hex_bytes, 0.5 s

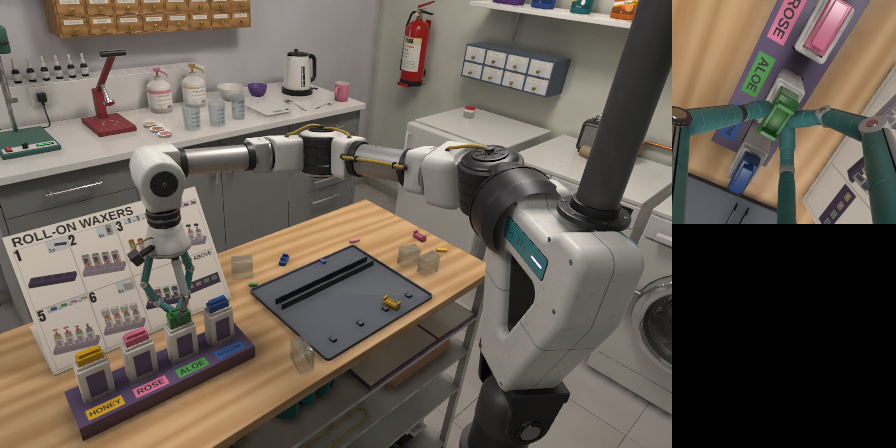R -284 662 770, 2 100 -6, -61 6 79, 12, tips 0 -19 199, 3 7 196, -6 7 197. Base. Camera 811, 3 49 87, 100 -6 0

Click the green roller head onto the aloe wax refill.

8018048278027F07E6EB78008008008267F78087E6803815800800800
